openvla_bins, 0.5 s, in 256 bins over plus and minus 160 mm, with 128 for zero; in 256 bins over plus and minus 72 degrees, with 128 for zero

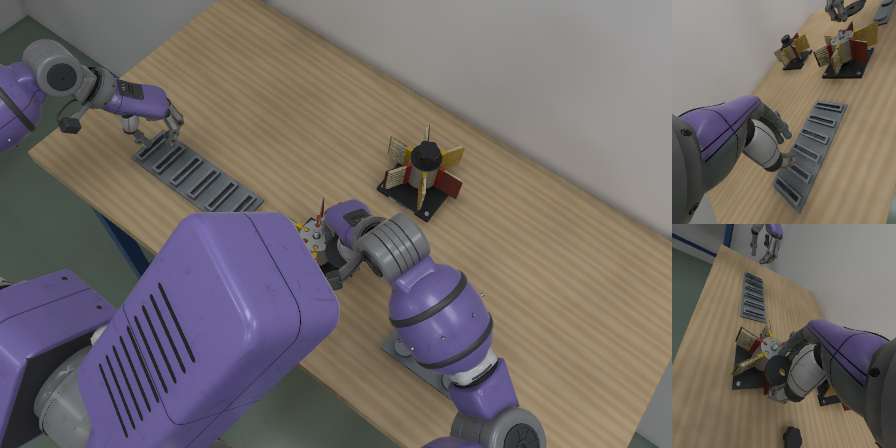R 10 41 963, -4 47 88, -41 -81 41, 51, tips 15 13 124, 24 78 125, 7 79 125, -10 42 56. L -315 -150 1058, -3 47 88, -95 25 -17, 23, tips 15 -28 124, 24 -65 125, 7 -66 125, -10 -40 66. Base. Camera 1852, 3 -47 -88

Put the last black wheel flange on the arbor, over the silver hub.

98 100 144 127 127 127 96 128 128 128 128 128 128 128 128 128 128 128 128 128 128 128 128 128 128 60 128 128 128 128 128 128 128 128 128 128 128 128 128 128 128
